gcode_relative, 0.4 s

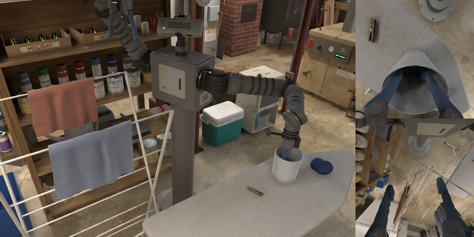R 327 -94 1451, 0 0 -100, -21 98 0, 124. L 111 652 953, 0 0 -100, -99 -17 0, 28. Camera 1200 898 1832, -67 -52 -53, -62 79 0

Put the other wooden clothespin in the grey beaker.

T2 G91 G1 X7.8 Y-2.2 Z76.1 A0.0 B0.0 C0.0 S50.4
